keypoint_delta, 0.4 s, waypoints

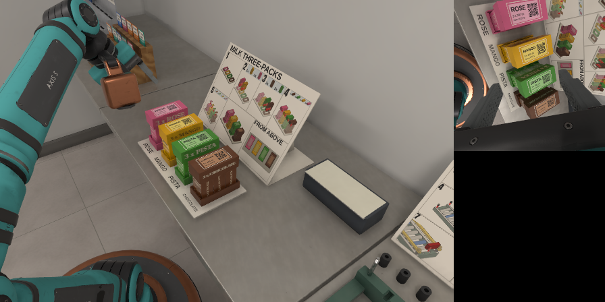R -222 419 738, 42 86 28, 71 -51 48, 80. Base. Camera 694, 0 64 77, 100 0 0

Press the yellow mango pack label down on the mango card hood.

R499497499498501499499502500 B500500500
